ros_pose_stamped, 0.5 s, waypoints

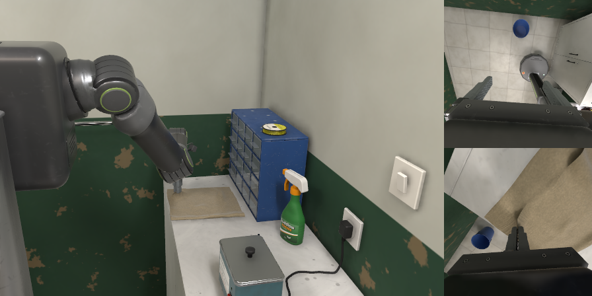R 558 -419 936, 0 0 -100, -71 -70 0, 2. L 311 320 1370, 0 0 -100, 0 -100 0, 110. Camera -749 -281 1576, 92 -22 -34, -22 -98 3
right_pose: {position: {x: 0.5579, y: -0.4186, z: 0.9359}, orientation: {x: -0.923, y: 0.384, z: 0.001, w: 0.002}}
right_gripper: {position: 0.0020}
left_pose: {position: {x: 0.3113, y: 0.3197, z: 1.3702}, orientation: {x: -1.000, y: 0.000, z: 0.001, w: 0.000}}
left_gripper: {position: 0.1100}

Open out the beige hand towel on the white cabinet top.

right_pose: {position: {x: 0.4625, y: -0.4112, z: 1.0567}, orientation: {x: -0.795, y: 0.581, z: -0.144, w: 0.095}}
right_gripper: {position: 0.0000}
left_pose: {position: {x: 0.3109, y: 0.3195, z: 1.3704}, orientation: {x: -1.000, y: 0.000, z: 0.001, w: 0.000}}
